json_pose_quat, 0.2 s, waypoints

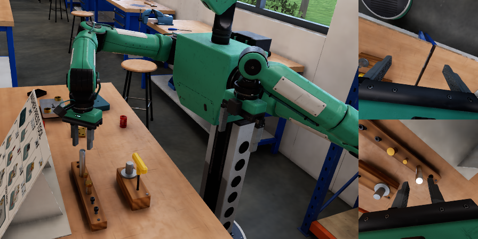R 630 65 1032, 0 0 -100, 61 -79 0, 39. L 332 419 1172, 0 0 -100, 0 100 0, 110. Base. Camera 970 955 1592, -56 -70 -43, -81 58 11
{"right": {"position": [0.630, 0.065, 1.032], "rotation": [0.001, -0.946, -0.325, -0.001], "gripper": 0.039}, "left": {"position": [0.332, 0.419, 1.172], "rotation": [0.001, 0.000, -1.000, 0.000], "gripper": 0.110}, "base": [0.000, 0.000, 0.000]}

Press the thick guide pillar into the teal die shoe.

{"right": {"position": [0.630, 0.063, 1.030]}, "base": [0.000, 0.000, -0.001]}
